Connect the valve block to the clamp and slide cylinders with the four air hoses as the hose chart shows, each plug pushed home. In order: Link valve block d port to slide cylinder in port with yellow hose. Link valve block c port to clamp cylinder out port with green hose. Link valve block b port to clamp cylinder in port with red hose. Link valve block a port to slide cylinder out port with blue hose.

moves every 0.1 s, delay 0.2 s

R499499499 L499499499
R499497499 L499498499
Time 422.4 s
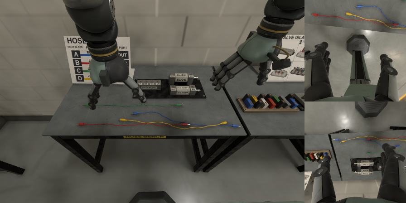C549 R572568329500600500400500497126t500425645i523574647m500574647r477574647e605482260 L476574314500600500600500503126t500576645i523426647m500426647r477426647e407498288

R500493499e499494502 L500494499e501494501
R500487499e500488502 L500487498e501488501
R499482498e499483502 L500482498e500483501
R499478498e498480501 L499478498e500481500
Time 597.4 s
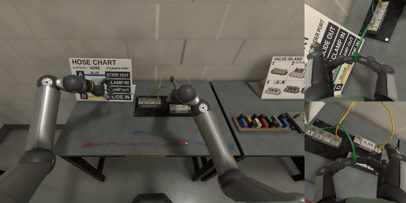C549 R534635377497574567587469538006t500486629i523578645m500510631r477578645e574632268 L443630383538571560532550420006t500514630i523412640m500490631r477423645e406615278

R504495507503507508500 L518498506491498486500e500487514
R505495507502507508500 L518499506491498487500e500487514
R505495507502506508500 L518498506491498487500e501487514
R504496507503506507500 L518498506491498487500e503488514
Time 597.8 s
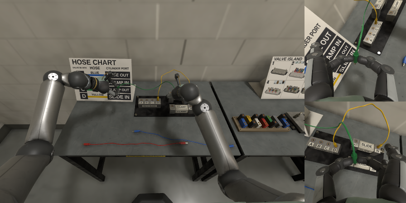C549 R536633381495571570594479528006t500486629i523578645m500510631r477578645e574632268 L451630387551568552544532416006t500514630i523412640m500490631r477422645e405610284

R504497507503506507500 L518499505491498488500e504488513
R504497507502506507500 L518500504491498489500e504488513
R503497506502506507500 L518499504490498489500e504487514
R502497507502505507500e499499505 L517499504490498490500e505487514
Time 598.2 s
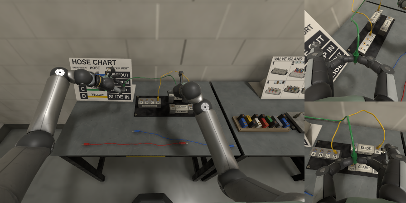C549 R538631385494568573598491516006t500486629i523578645m500510631r477578645e574632268 L460630390564563543551507414006t500514630i523412640m500490631r477422645e406605289

R502498507501505507500 L516498504491498491500e506487513
R502498507501505507500 L517498503491498491500
R502498506501505506500 L516498503492498491500
R501498503501503503500 L510498501495499495500
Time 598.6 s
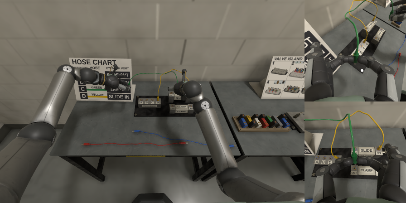C549 R539630388493565575600502508006t500486629i523578645m500510631r477578645e573632269 L468630392572559536553486416006t500514630i523412640m500490631r477422645e408600294

L504498499
hold
hold
R501499499
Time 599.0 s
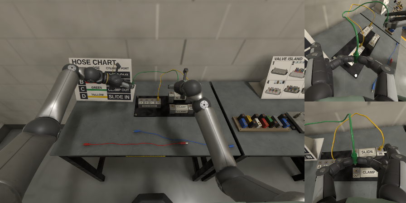C549 R539630390493564576600507503006t500486629i523578645m500510631r477578645e572632269 L472629393577555533553475419006t500514630i523412640m500490631r477422645e411598297

hold
L499500499
R500499499
hold
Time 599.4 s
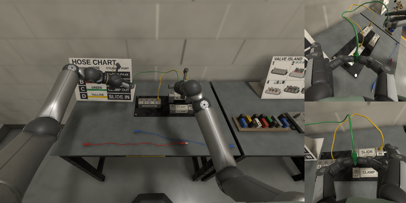C549 R539630391493564576600507504006t500486629i523578645m500510631r477578645e572632270 L472629393576555533553475419006t500514630i523412640m500490631r477422645e411598297

hold
hold
R499501497502501502500 L510502499500501498500
R498503496504502504500 L519506500501501497500
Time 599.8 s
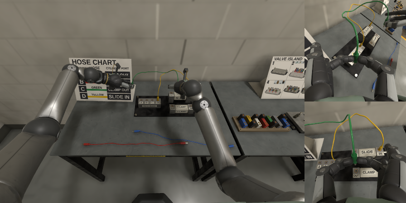C549 R539630391493564576600507504006t500486629i523578645m500510631r477578645e572632270 L472630393576555533553475419006t500514630i523412640m500490631r477422645e411598297

R498505495504502505500 L522507500501502497500
R498505495504503505500 L521505499502502497500
R498505496505503505500 L520505499502501496500
R497506496505504505500 L519507500502501497500
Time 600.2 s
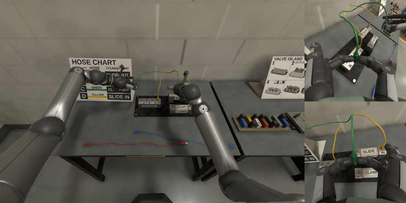C549 R538632389492561579599512502006t500486629i523578645m500510631r477578645e574633267 L478632394579552532550474418006t500514630i523412640m500490631r477422645e414599298

R498506496505505505500 L518507500503502497500
R499506497505505505500 L517507500503501497500
R499507496505505505500 L515508499503501498500
R498507496505506505500e506500497 L514507500504501498500
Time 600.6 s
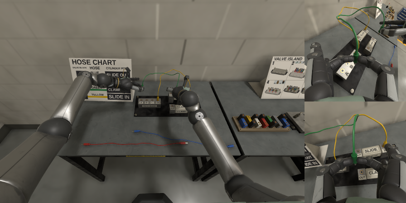C549 R537635388492553584598520496006t500486629i523578645m500510631r477578645e579633263 L487636395583547532547475415006t500514630i523412640m500490631r477422645e419601299

R498507496505507505500 L513508500505501498500
R498507497505508505500 L511508499504501498500
R497508497505509504500 L510508499504500498500
R498508497504509503500 L507508500505500499500
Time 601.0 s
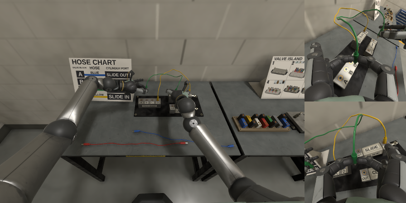C549 R536638387497547588595529488006t500486629i523578645m500510631r477578645e581634261 L493639395585542533544479413006t500514630i523412640m500490631r477422645e423603298

R499508497504509503500t500508495m500487492 L506508499505500499500
R499508497503510502500m500488493 L506507499505500499500
R498508497502510500500 L507508499505500499500
R498509498502510499500t500509494m500486491 L507508499505500499500
